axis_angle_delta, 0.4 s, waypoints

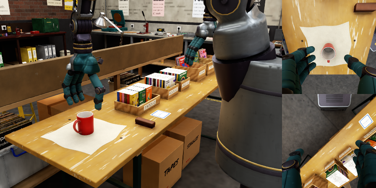R 723 -89 288, 0 0 -100, 0 100 0, 202, tips 0 -119 232, 37 116 235, 0 116 235, -37 116 235. L 446 649 165, 0 1 -100, -72 -70 -1, 116, tips 0 77 232, 37 -68 235, 0 -68 235, -37 -68 235. Camera -665 612 580, 92 -19 -33, -20 -98 1

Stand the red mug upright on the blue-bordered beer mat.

right position: -0.1 0.0 0.1; rotation: -0.27 -0.95 0.19 0.1; thumb: 0.0 0.0 0.0; index: 0.0 0.0 0.0; middle: 0.0 0.0 0.0; ring: 0.0 0.0 0.0
left position: 0.0 -0.1 0.2; rotation: -0.87 0.46 -0.17 0.1; gripper: 10.3; thumb: 0.0 -1.3 0.0; index: 0.0 0.5 0.0; middle: 0.0 0.5 0.0; ring: 0.0 0.5 0.0
